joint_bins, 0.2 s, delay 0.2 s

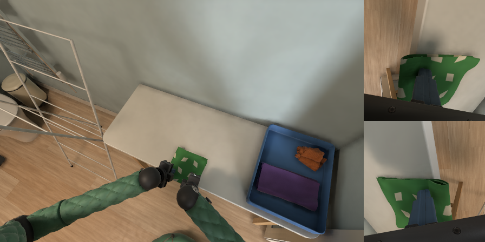R joints 17 24 -66 112 2 -78 -22, 533 61 18, 47 15 -87, -88 0 -47, 0. L joints -5 35 -35 120 11 -68 -46, 532 170 18, 46 -14 -88, 88 0 47, 0. Torso joints 932. Base. Camera 368 -44 953, 41 27 -87, 43 -90 -8

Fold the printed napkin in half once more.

128 128 128 128 127 128 128 0 128 128 128 128 128 128 128 1 128 128 128 128
